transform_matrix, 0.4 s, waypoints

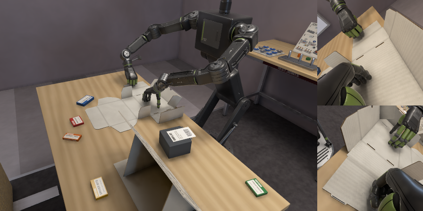R 475 -303 -5, 1 -6 -100, 2 100 -6, 8, tips 16 14 107, 20 31 83, 6 43 74, -10 40 66, -22 39 59. L 474 -12 16, 1 -1 -100, -16 99 -1, 80, tips 14 3 124, 21 -93 126, 4 -91 124, -12 -95 122, -28 -95 107. Base. Camera 1044 999 729, -44 -72 -53, -87 50 3
right matrix: -1.000 0.016 0.013 0.475 0.015 0.998 -0.056 -0.303 -0.014 -0.056 -0.998 -0.005; gripper: 0.008; thumb: 0.016 0.014 0.107; index: 0.020 0.031 0.083; middle: 0.006 0.043 0.074; ring: -0.010 0.040 0.066; little: -0.022 0.039 0.059
left matrix: -0.986 -0.164 0.009 0.474 -0.164 0.986 -0.013 -0.012 -0.007 -0.014 -1.000 0.016; gripper: 0.080; thumb: 0.014 0.003 0.124; index: 0.021 -0.093 0.126; middle: 0.004 -0.091 0.124; ring: -0.012 -0.095 0.122; little: -0.028 -0.095 0.107
base: 0.000 0.000 0.000

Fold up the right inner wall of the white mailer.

right matrix: -1.000 0.010 0.005 0.474 0.009 0.999 -0.047 -0.287 -0.006 -0.047 -0.999 -0.010; gripper: 0.000; thumb: 0.016 0.016 0.106; little: -0.021 0.039 0.059
left matrix: -0.987 -0.160 -0.004 0.469 -0.160 0.987 -0.008 -0.008 0.005 -0.007 -1.000 -0.001; gripper: 0.079; thumb: 0.015 0.000 0.124; index: 0.021 -0.094 0.126; middle: 0.004 -0.093 0.126; little: -0.027 -0.096 0.106
